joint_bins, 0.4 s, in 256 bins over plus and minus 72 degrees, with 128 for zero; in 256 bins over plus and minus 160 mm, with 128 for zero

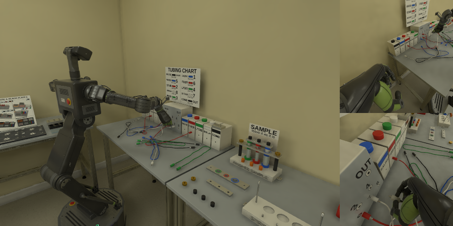R joints 58 74 -70 106 52 -80 152, 481 -441 940, 51 23 -83, -22 -90 -38, 2, tips 18 34 106, 19 57 108, 7 45 62, -10 43 56, -22 42 51. L joints 67 82 -63 90 126 -72 -24, 423 376 1069, -25 -36 -90, -82 57 0, 17, tips 17 -25 106, 17 -70 108, 6 -43 74, -10 -41 66, -21 -39 60. Torso joints 473. Base. Camera -628 -1279 1445, 77 57 -28, 59 -81 -1

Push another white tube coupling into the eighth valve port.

121 124 126 112 127 144 125 1 129 132 127 128 126 126 128 128 128 128 128 128 128 128 128 128 128 128 128 128 128 128 46 128 128 128 128 128 128 128 128 128 128 128 128 128 128 128 128 128 128 128
